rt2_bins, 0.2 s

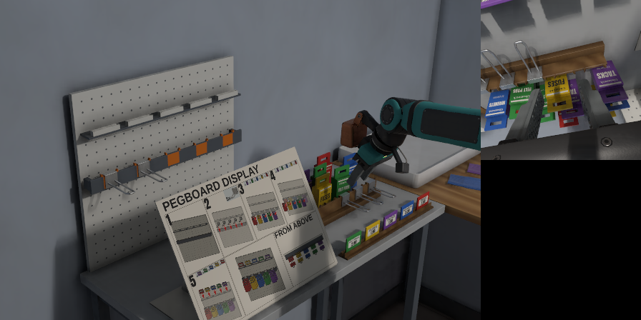R 646 -75 970, 48 9 -87, -16 99 1, 44. Camera -416 1041 1672, 75 -53 -40, -57 -82 0

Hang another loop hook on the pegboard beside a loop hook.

0 129 108 108 128 128 128 153
